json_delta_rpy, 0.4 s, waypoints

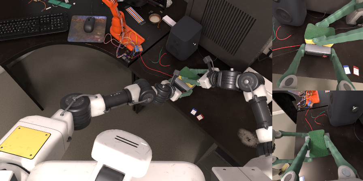R 703 -304 79, 50 50 -71, 70 -71 0, 47. L 666 -270 38, 53 -53 -67, -71 -71 0, 91. Camera 88 -44 1110, 46 0 -89, 0 -100 0

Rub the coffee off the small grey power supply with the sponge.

{"right": {"position": {"x": 14.4, "y": 9.8, "z": -5.3}, "rotation": {"roll": 0.3, "pitch": -0.4, "yaw": -0.5}, "grip": 0.37}, "left": {"position": {"x": 0.2, "y": 0.5, "z": 0.2}, "rotation": {"roll": 0.2, "pitch": -0.1, "yaw": 0.0}, "grip": 0.66}}
